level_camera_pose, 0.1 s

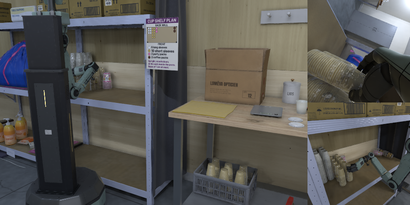R -689 323 2508, -24 29 93, -97 1 -26, 54, tips 19 21 149, 27 95 150, 5 93 150, -16 90 145. Base. Camera 1326, 0 23 97, 100 1 0
R328581877476529593403501474054t500500500i500500500m500500500r500500500 B500500500

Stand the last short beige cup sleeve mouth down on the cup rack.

R327581878476529593403501474040t501540488i500476496m500487497r501495499
